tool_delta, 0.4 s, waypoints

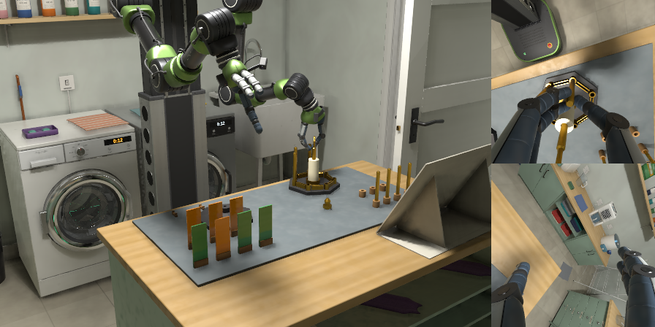R 20 279 1197, 40 59 -70, -7 -74 -67, 126, tips 0 -75 146, 12 74 147, -12 74 147. L 235 578 1886, -4 100 0, 98 4 18, 2, tips 0 9 146, 12 -11 147, -12 -10 147. Base. Camera 1573, -1 32 95, 100 2 0

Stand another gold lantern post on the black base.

R500500500500500500500i500500500m500500500 L500500504500500500498t500498499i500504498m500499500 B500500500
